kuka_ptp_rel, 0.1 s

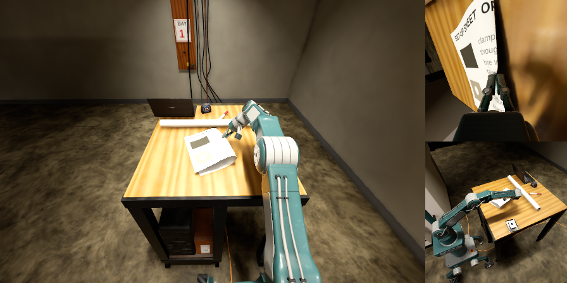R joints 3 53 52 36 73 -14, 711 73 60, 11 55 -82, 4 -83 -55, 1. Base. Head -1 39. Camera 29 153 579, 78 -2 -63, -2 -100 0

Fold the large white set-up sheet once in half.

PTP_REL {A1 1.15, A2 0.94, A3 0.20, A4 2.90, A5 2.61, A6 -1.93}
GRIP(0.0)
